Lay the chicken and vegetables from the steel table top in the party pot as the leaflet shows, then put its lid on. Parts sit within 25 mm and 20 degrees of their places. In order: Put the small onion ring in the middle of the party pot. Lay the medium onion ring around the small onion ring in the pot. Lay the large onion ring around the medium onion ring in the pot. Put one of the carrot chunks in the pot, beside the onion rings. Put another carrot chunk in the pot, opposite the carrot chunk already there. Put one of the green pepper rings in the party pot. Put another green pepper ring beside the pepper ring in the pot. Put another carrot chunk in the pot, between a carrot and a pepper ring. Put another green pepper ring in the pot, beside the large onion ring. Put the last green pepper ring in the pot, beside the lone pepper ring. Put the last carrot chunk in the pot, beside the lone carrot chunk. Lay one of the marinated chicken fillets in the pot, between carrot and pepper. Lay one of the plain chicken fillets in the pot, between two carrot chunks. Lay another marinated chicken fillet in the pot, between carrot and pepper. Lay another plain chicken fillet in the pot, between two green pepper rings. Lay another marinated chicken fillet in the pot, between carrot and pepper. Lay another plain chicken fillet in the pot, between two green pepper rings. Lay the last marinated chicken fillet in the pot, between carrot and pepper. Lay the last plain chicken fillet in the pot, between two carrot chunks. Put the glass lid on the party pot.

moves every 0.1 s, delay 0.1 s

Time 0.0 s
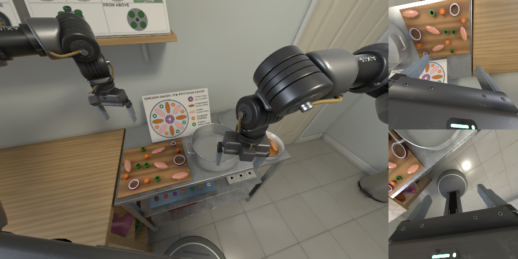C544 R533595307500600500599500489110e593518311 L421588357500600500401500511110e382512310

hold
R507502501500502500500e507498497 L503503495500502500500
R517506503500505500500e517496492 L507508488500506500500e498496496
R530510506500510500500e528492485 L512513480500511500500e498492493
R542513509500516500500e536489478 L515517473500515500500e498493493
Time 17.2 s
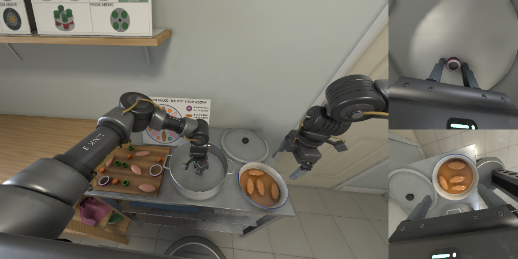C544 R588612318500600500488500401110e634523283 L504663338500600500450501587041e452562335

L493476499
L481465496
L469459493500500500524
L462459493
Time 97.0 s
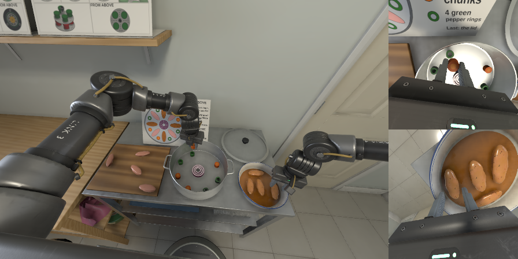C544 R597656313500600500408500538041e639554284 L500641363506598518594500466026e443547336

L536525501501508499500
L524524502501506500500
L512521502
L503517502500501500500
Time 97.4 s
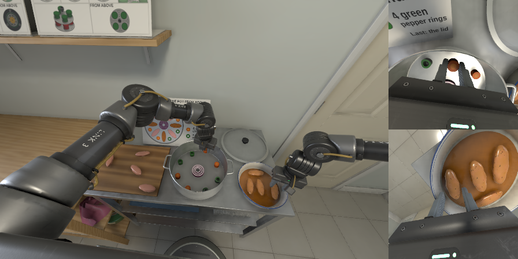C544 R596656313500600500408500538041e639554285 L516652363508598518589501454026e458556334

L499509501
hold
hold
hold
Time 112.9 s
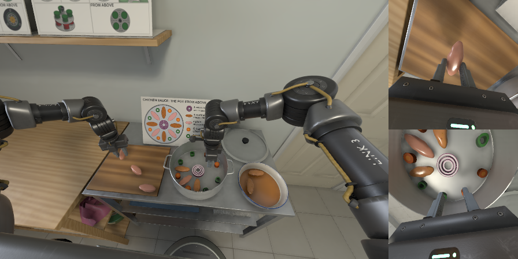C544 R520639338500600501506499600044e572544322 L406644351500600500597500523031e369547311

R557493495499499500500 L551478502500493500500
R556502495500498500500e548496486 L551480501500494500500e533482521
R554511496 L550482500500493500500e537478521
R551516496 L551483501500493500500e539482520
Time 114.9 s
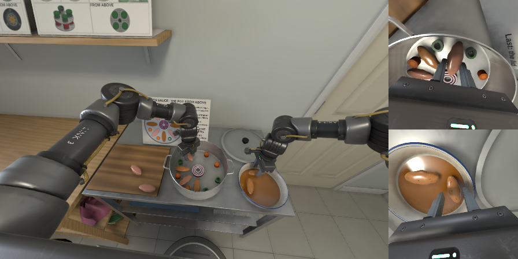C544 R579655334500600500501500600044e621553303 L492655353499600500577501563031e441556336

hold
hold
hold
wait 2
L499499500
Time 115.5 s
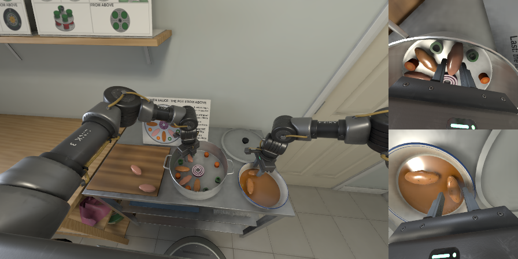C544 R579655334500600500501500600044e621553303 L491657354499600500577501564031e442558336

hold
hold
hold
R499505500500499500500 L500504499
R498511500 L499509499
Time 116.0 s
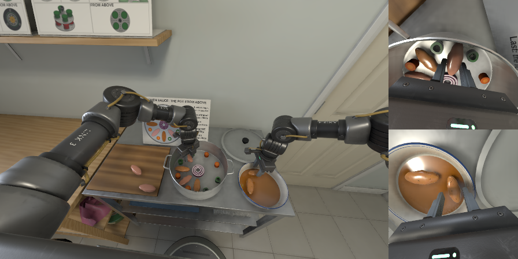C544 R579655334500600500501500600044e621553303 L491657354499600500577501564031e441558336

R498516500500499500500 L500512500
R499517500500499500500 L500511500
R499513500 L501508500
R499508499500500500483 L501505500500500500514
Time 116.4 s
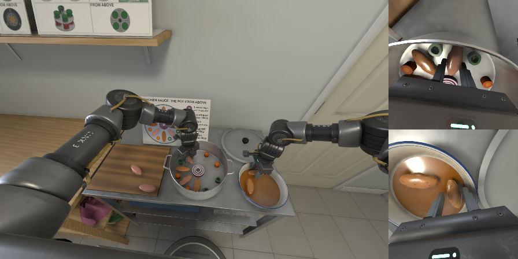C544 R579661334500600500500500600044e619557304 L491661353499600499577501564031e442561336

L501503499500500500509
R500501500
hold
L499499500
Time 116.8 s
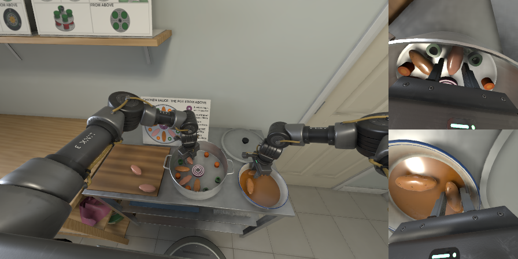C544 R579663334500600500500500600033e619558305 L492663353499600499577501564040e443562336

L499489500
R500499500500500500493 L497476499
R500493499500500500504 L491463498500499500500
R500484498 L484455497500498500508
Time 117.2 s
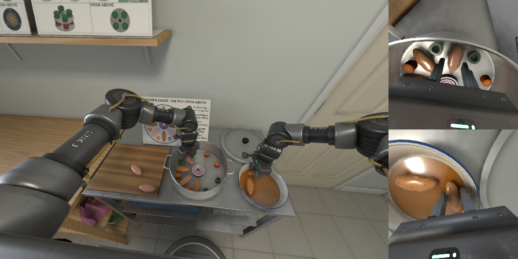C544 R579663334500600500500500600032e619558304 L491658353499600499577501564040e441559336

R498470498 L475454496500497500500
R496458498 L469458495500496500500
R492450500500501500500e501464498 L462469493500496500500
R487448501 L456481491499496500500
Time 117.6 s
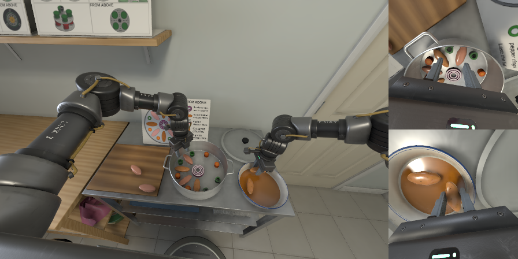C544 R578652333500600500500500600032e621551303 L481639352500600500574500567048e428546336

R478451502500501500500 L450492491499496500500
R471456502 L446501491499496500500e449496487
R462461502499502499500 L445508492500496500500
R455465502e464469515 L446513491500496500500
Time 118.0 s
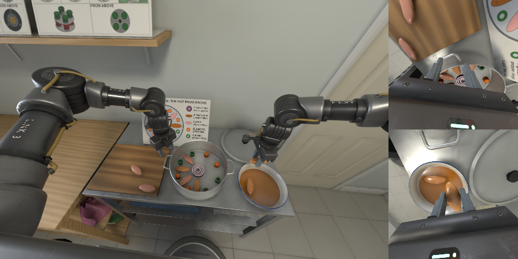C544 R570631334500600501501499600032e617537304 L461635348500600500570500571048e407542332

R450472502500502500500e457468516 L448516490499496500500
R448478501e456477515 L449519489499496500500
R448487501500501500500e457489515 L450519489500497501500
R450495502500501501500e457496514 L451519489500497501500
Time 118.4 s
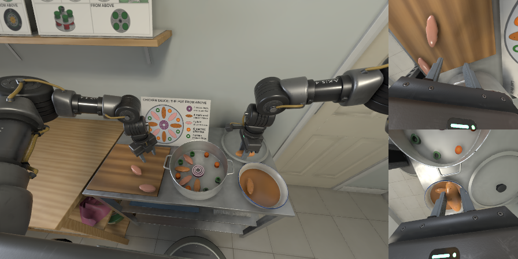C544 R549619335501600500504500600032e600526311 L439642344500600499566500576048e388546325

R457510503499502501500e460510515 L459518491500497500500
R464525503e465521515 L468518493500498500500
R473539501500501500500e472529514 L481516497
R481549498501501500500e478536512 L491513499
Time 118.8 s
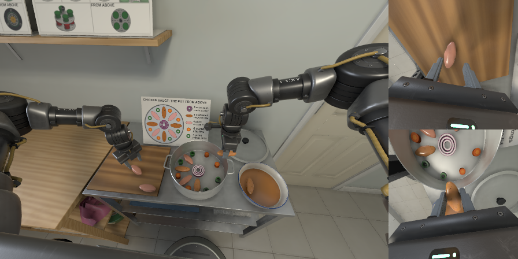C544 R530622336501600499506501600032e583529318 L421650340500600499563500578048e375550316

R488554499501501501500e485538509 L498507499
R493553500501501501500e491544507
R498546500501501500500
R500540499501501500500
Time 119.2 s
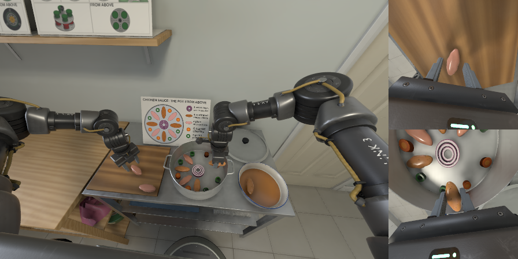C544 R524644336500600499508501600032e575545322 L418654340500600499563501578048e373553314

R501529500 L500500500
R501517500
R500508500
R500503500
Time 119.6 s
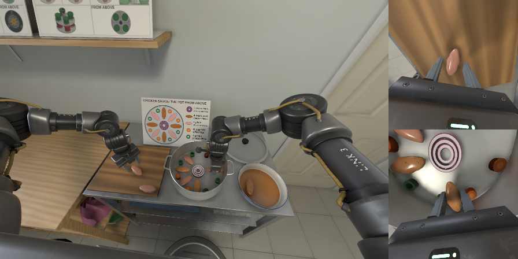C544 R524658336500600500509500600032e574557322 L418655340500600499563501578048e373553315

hold
hold
R501505500 L501505500500498500500
R501510501 L501511499
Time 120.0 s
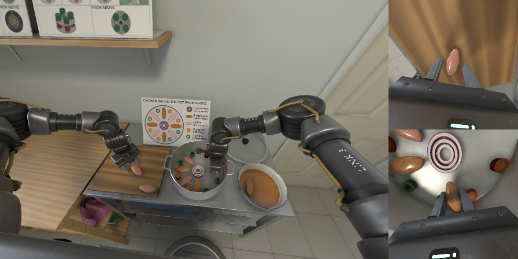C544 R523659336500600500509500600032e574558322 L418655340500600499562501578048e373553315

R501512501 L501515500500498500500
R500512501 L502515500
R499509500 L501512500
R499505500500500500514 L501508499500500500479
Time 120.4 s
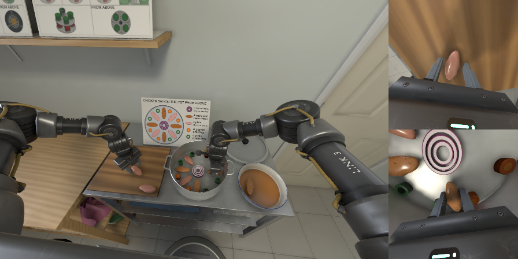C544 R524664336500600500509500600032e573561322 L419661340500600499560501580048e374557316

R500502499500500500509 L501504499
R501502499
hold
R501498500
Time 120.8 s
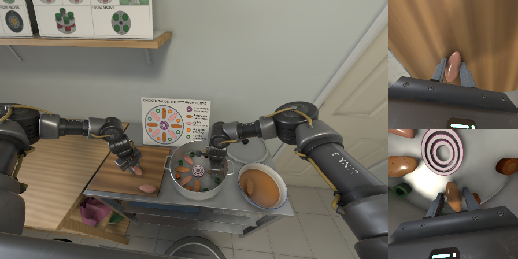C544 R524665336500600500509500600046e573562322 L419662340500600499560501580033e375558316

R500487500
R500475500500499500500 L500498500500500500492
R502465499500493500500 L501490500
R504461498500486500507 L505479500
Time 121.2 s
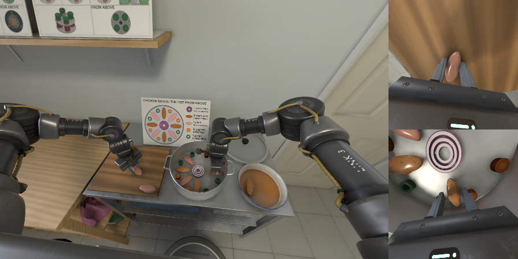C544 R524658336500600500507500600041e574559322 L419662340500600499560501580032e375558316

R507461497500482500500e508466498 L516471499
R511465495499481500500e512466497 L528467496500502500500
R517471494499481500500e515472495 L538467493500503500500
R520475493500480500500 L545469491500503500500
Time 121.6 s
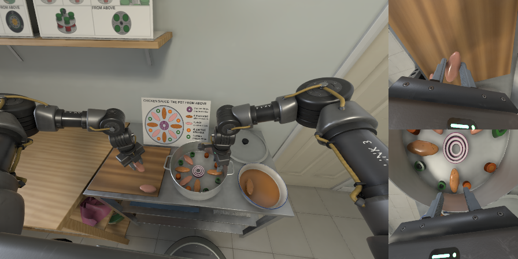C544 R528643334500600500481500598048e579546321 L427650339500600500562500579032e377553318

R523480490500480500500 L548476489499503501500e537484522
R525483488500481500500 L549480491499503500500e541483522
R526490486499481500500 L548484492500504500500e541489519
R527495485499481500500 L549487493500504500500e543492518
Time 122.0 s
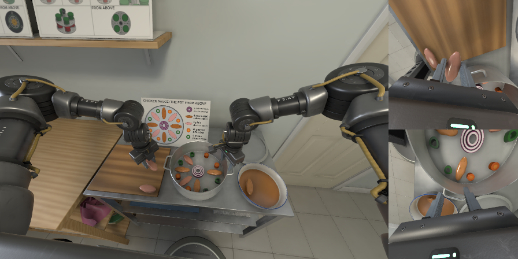C544 R537634330500600501453499588048e588536318 L447640335500600499565501576032e391545326

R528502484500481500500 L550491493500504500500e547495517
R528506486500481500500 L552495492500504500500e551497515
R527513486500481499500 L553502491500503500500e550503513
R525516487500481500500 L551506493500503499500e550507509
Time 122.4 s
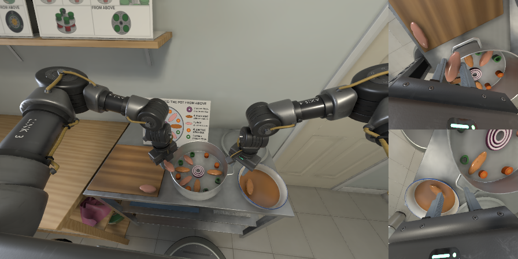C544 R549635324500600500430500571048e600534314 L469636331499600500569501572032e412542334

R522519488500481500500 L550511492500504499500e552510506
R521522489500481500500 L549517490500504500500
R521525489500481500500 L549520490500504500500
R521526491500482500500 L547521492500503499500
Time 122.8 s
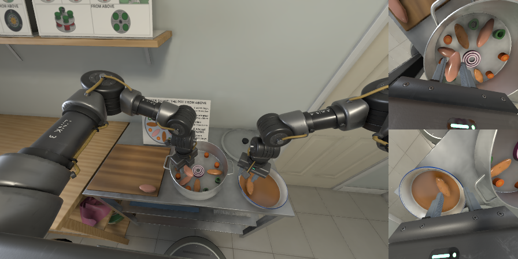C544 R559643318500600500413500548048e608539310 L491641327499600499573501568032e435546337

R519525491500484500500 L544523492501503499500
R514521492500487500500e514522493 L540523493501503500500
R508517494500492499500e510522495 L534522494
R504514497e504515498 L528519495500502499500
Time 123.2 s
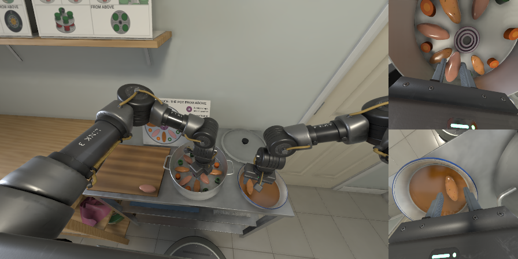C544 R566654315500600500404500528048e615549307 L509652324499600500576501565032e454555334

R502508499500499500500 L518517496
L509513498
L503508499
hold
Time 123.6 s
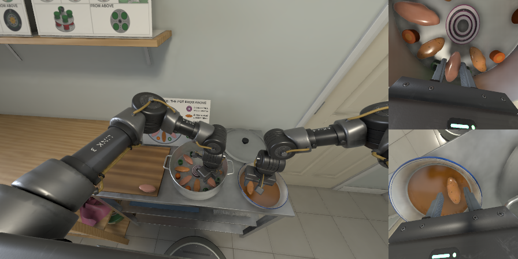C544 R567656314500600500404500526048e616552306 L516658323500600499577501564032e463561332

hold
R500506500 L500504501
R500512500 L501509502
R500516500500501500500 L501512501
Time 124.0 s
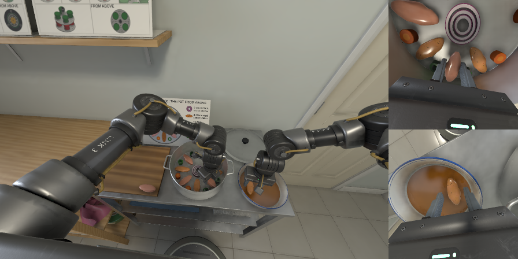C544 R567658314500600500404500527048e616552307 L516659323500600500577501564032e463562332

R500516500 L501511500
R500512500 L500508500
R500507500500500500479 L500505500500500500515
R500504499 L500502500500500500508
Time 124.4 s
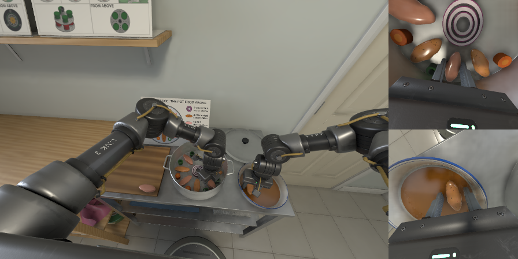C544 R567664314500600500404500527048e616558307 L517663323500600499577501564032e464565331

R500502499 L500501500
L500501500
L499499500
L497489499e496489502
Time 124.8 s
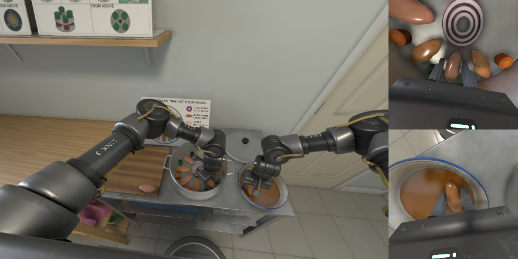C544 R567664314500600500404500527032e616559307 L517664323500600499577501564040e464566331

R499498500500500500493 L492478499500499500500e490481505
R498490501501500500504 L480469498500496500500e480476508
R496478503 L468464497500493500508
R489462508500499500500 L460462498500490500500
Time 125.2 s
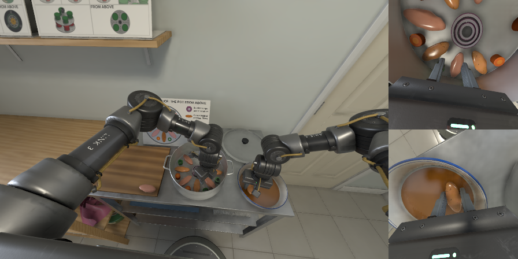C544 R566663315500600501404500527032e615559307 L510655323500600500574500567040e459561333

R481454510499498499500 L455466496500489500500
R474450515500497499500 L453468495500488500500e458462504
R470455518500496500500 L451472492499487501500e458463501
R465466523499497500500 L450478491499486501500e453477499
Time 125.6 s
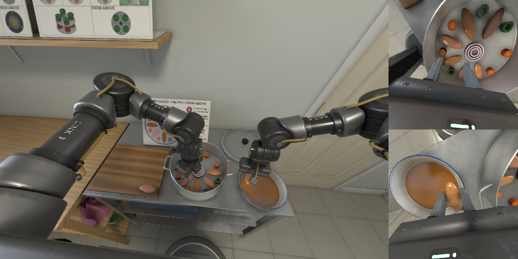C544 R558644320500600501403500524032e611545309 L492640321500600501562499578048e442547336

R461477528499497500500 L449485493499486500500e450488496
R456490531500496500500 L447496495499486500500
R455500531501496500500e454500516 L446504497499486501500
R455510530500497500500e452507515 L448512497499487501500
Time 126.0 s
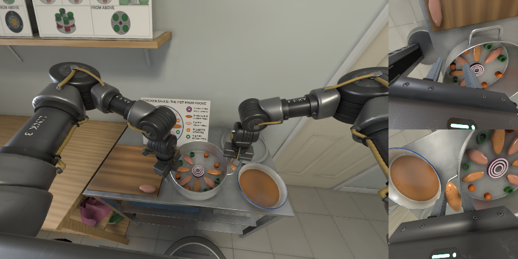C544 R541635332500600500402500519032e595537316 L470636318500600500545500589048e420540335

R456515530501497500500e450514513 L451518496500487500500
R457519530501496501500e450517510 L453524495500488500500
R457521530501496501500 L456526495500489501500
R459523530501497500500 L463524495500491501500
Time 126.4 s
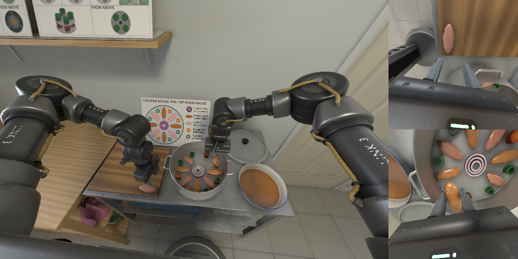C544 R522642345500600499401500514032e573542322 L449644317500600499528500596048e399547330

R464526529501497500500 L472521495500493500500
R472528523501497500500 L483517497
R481527516 L492513498
R490523508 L497508499
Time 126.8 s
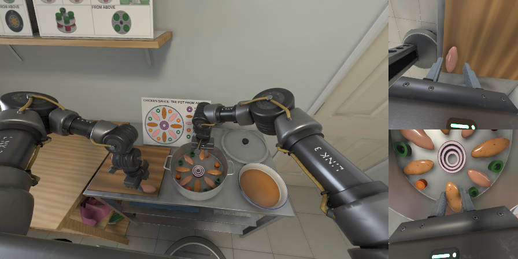C544 R508653356501600499400501510032e552553322 L439653315500600499520501598048e387555324

R497517503
R500510500
hold
hold
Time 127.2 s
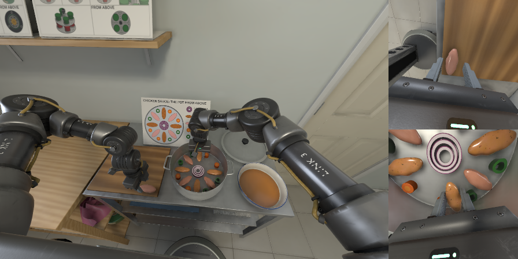C544 R506659357500600500400500510032e546559321 L438654315500600499520500598048e385556323

R501500500
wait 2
L501500500
hold
L501500499
hold
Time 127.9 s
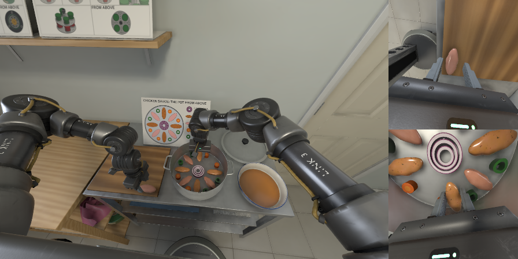C544 R506659357500600500400500510032e546559321 L439654315500600499520500598048e385556323

hold
hold
R500504500 L501505499500498500500
R500509500 L502511497500497500500
R499512500e498513498 L502515498500497500500
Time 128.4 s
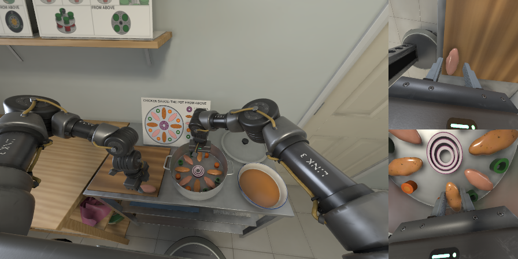C544 R506661357500600500400500510032e546560321 L439656315500600499518501598048e386557324

R499510501e498513498 L502515499500498500500
R500507501 L501511500
R501504500500499500514 L501507500500500500479
R501502500500499500509 L501504500
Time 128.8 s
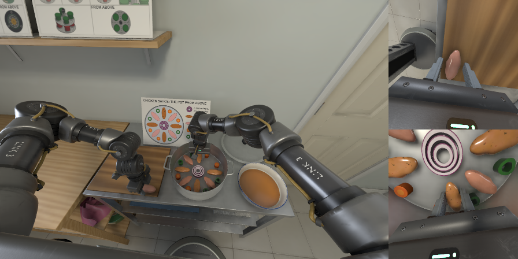C544 R506665357500600500400500509032e545564320 L440661314500600499516501599048e387562324

R500501500 L501502500
R500501500
R500499500
R502487500
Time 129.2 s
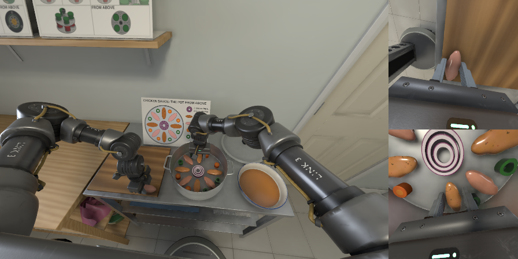C544 R506665358500600500400500509041e544565320 L440662315500600499516501599033e387563324

R504474500 L500499500500500500492
R509461504502500500500 L501490500
R514453507502500500519 L504478500500499500500
R523450511503500500500 L511466503500496500500
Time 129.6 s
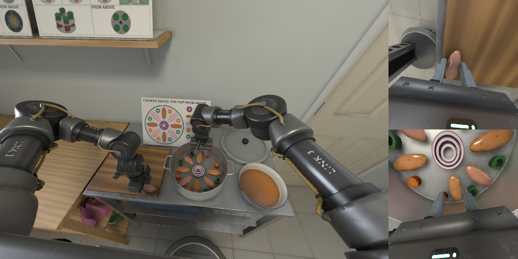C544 R509653359500600502400500509041e550557321 L440659315500600499515501599032e387562324

R532452513503500500500 L518459507500492500500
R541464516503500500500 L527459512500489501500
R549476519503500500500 L535463517500488501500
R552489520503501500500 L542474519500487500500
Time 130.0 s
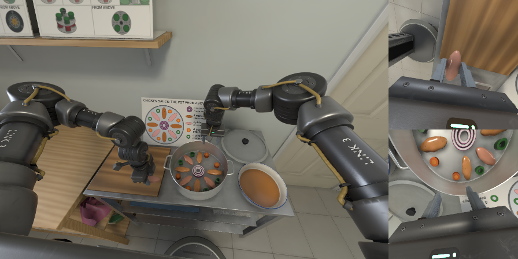C544 R524635365500600507400500509060e563543322 L449642319500600500503500600032e393550328

R552500519503501499500 L545486519500487500500
R551508519504500499500 L546495521500486500500
R551512520504500500500 L547500523500485500500e546500511
R551515520504500500500 L549506523500485499500e545504509
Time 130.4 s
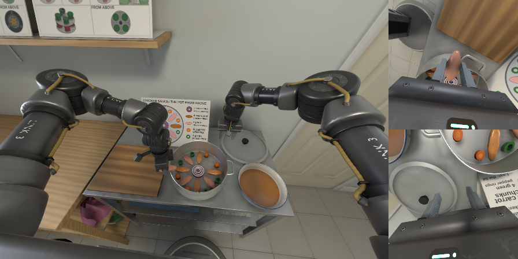C544 R546635373501599512400500509060e578541321 L468637327500600499482501598032e411544334

R551516519504500499500 L550510523500486499500
R551518517504500499500 L549514523501486500500
R549520515504500500500e521511495 L546516524501485500500
R543521513503500500500e517517496 L545518523501486499500
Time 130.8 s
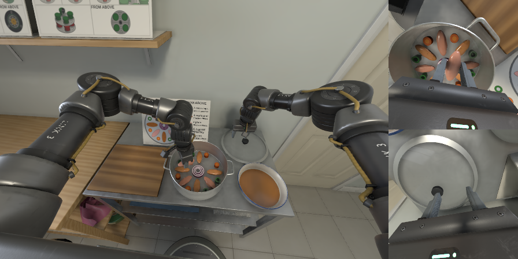C544 R567642381502599517400500509060e589546319 L489641337500600499461501592032e431547337

R534519512503500499500e511521497 L545519522501486499500
R522519507e505520500 L544520521501487500500
R511514504e501514500 L542520520501488500500
R504508501 L535519517501491500500
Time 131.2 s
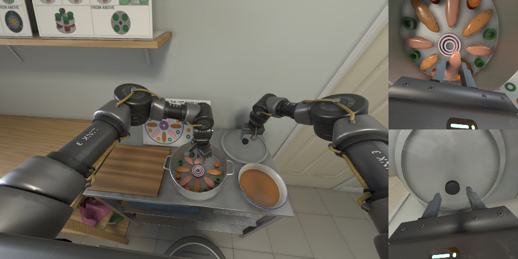C544 R580651385502598520400500509060e594554317 L509650346500600499443501582032e452555335

L527518514501493500500
L516516508501496500500
R499499500 L508514504
L502508501
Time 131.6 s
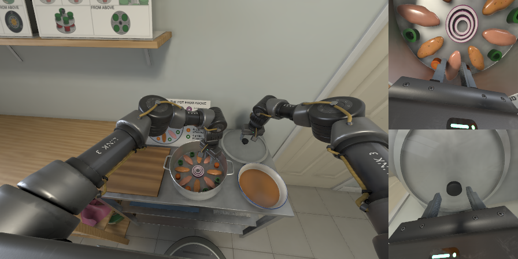C544 R581652385502598520400500509060e594556318 L519657351500600499436501577032e467562330

hold
L499501500
hold
R500500500
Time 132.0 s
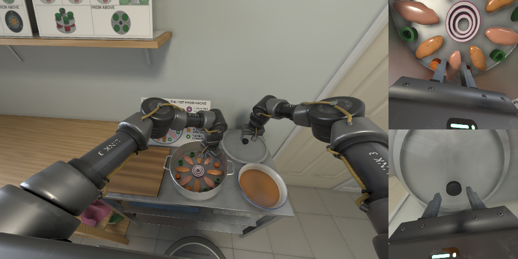C544 R581652385502598520400500509060e594556318 L520659351500600500436500577032e469564329

R499504502 L500504500
R499509503 L500509499
R498514503 L500512499
R499515502 L500511500
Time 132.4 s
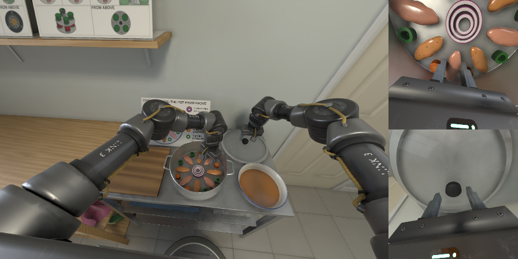C544 R581655386502598520400500509060e592558318 L520661351500600499436500577032e469565329

R499512500 L500508500
R499508499500500500460 L500505500500500499514
R499504500500500500460 L500502500500500499508
R499502500500500500460
